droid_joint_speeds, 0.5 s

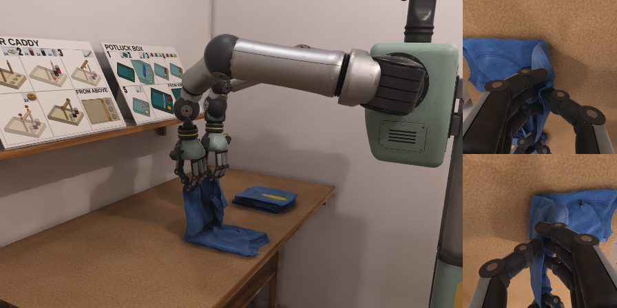R joints 100 3 -118 61 -66 26 -29, 631 -22 978, -3 9 -100, -100 0 3, 0, tips 0 -6 144, 23 3 145, 0 11 149, -23 4 146. L joints 100 15 -115 68 -69 21 -35, 632 103 981, -3 -9 -100, 100 -1 -3, 0, tips 0 10 144, 23 0 145, 0 -8 148, -23 0 146. Torso joints 805. Base. Camera -46 1138 1363, 45 -86 -22, -88 -47 4

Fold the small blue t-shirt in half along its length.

[-0.11, -0.20, -0.16, -0.44, 0.02, 0.22, -0.18, 1.00, 0.000, 0.000, 0.000, 0.000, 0.000, 0.000, 0.000, 0.000, 0.000, 0.000, 0.000, 0.000, -0.10, -0.18, -0.10, -0.38, 0.03, 0.15, -0.17, 1.00, 0.000, 0.000, 0.000, 0.000, 0.000, 0.000, 0.000, 0.000, 0.000, 0.000, 0.000, 0.000, 0.000, 0.000, 0.000, 0.000]
